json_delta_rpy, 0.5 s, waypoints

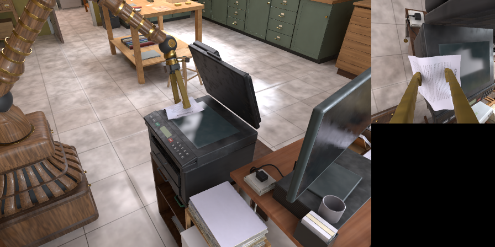R 871 -411 840, 0 -41 -91, 1 -91 41, 84. Camera 311 -1480 1585, 38 71 -59, 87 -49 -3

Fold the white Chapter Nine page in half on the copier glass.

{"arm": {"position": {"x": -0.7, "y": -4.8, "z": -9.5}, "rotation": {"roll": -4.6, "pitch": 0.1, "yaw": 0.0}, "grip": 0.49}}
